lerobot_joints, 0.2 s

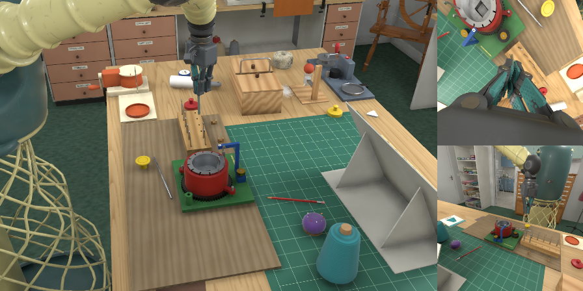R joints 123 39 48 119 -75 -61 46, 633 -145 272, 0 0 -100, -37 93 0, 2. Torso joints 845. Base. Camera 218 -1276 919, 31 75 -58, 92 -38 0
{"j1.pos": 123.2, "j2.pos": 38.7, "j3.pos": 47.9, "j4.pos": 119.4, "j5.pos": -75.3, "j6.pos": -61.2, "j7.pos": 45.8, "grip.pos": 2, "t1.pos": 845.4, "forward.pos": 0.0, "left.pos": 0.0, "turn_left.pos": 0.0}

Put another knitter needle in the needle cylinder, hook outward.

{"j1.pos": 124.8, "j2.pos": 40.1, "j3.pos": 46.1, "j4.pos": 120.2, "j5.pos": -74.7, "j6.pos": -61.2, "j7.pos": 53.2, "grip.pos": 0, "t1.pos": 845.5, "forward.pos": 0.0, "left.pos": 0.0, "turn_left.pos": 0.0}
